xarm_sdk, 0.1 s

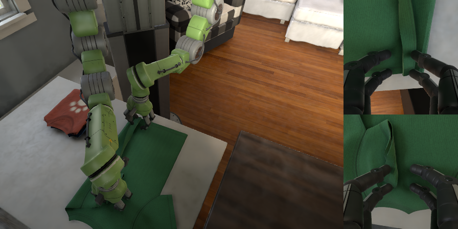R 532 -244 785, -10 -10 -99, 67 73 -14, 30, tips 18 -23 147, 18 23 146, -18 23 147, -18 -23 146. L 255 -96 784, -10 -11 -99, -67 -73 15, 30, tips 18 23 147, 18 -23 146, -18 -23 147, -18 23 146. Base. Camera 828 -142 1490, -61 20 -76, 31 95 0
right.set_servo_cartesian([532.4, -244.1, 784.9, -172.1, -0.2, 137.5])
right.set_gripper_position(200)
right.move_thumb(18.4, -22.7, 146.6)
right.move_index(18.4, 22.9, 146.4)
right.move_middle(-18.4, 22.9, 146.6)
right.move_ring(-18.4, -22.9, 146.5)
left.set_servo_cartesian([254.8, -96.0, 783.9, 171.5, -0.2, -42.7])
left.set_gripper_position(202)
left.move_thumb(18.4, 22.8, 146.6)
left.move_index(18.4, -23.1, 146.4)
left.move_middle(-18.4, -22.6, 146.6)
left.move_ring(-18.4, 23.0, 146.3)
base.move(0.0, 0.0, 0.0)

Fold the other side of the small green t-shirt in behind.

right.set_servo_cartesian([535.0, -241.4, 784.1, -172.6, 0.0, 137.5])
right.set_gripper_position(201)
right.move_index(18.4, 23.0, 146.3)
right.move_middle(-18.4, 22.5, 146.5)
right.move_ring(-18.4, -23.1, 146.4)
left.set_servo_cartesian([257.3, -93.2, 784.4, 172.3, -0.3, -42.7])
left.set_gripper_position(203)
left.move_thumb(18.4, 23.0, 146.6)
left.move_index(18.4, -23.2, 146.3)
left.move_middle(-18.4, -22.7, 146.6)
left.move_ring(-18.4, 23.2, 146.3)
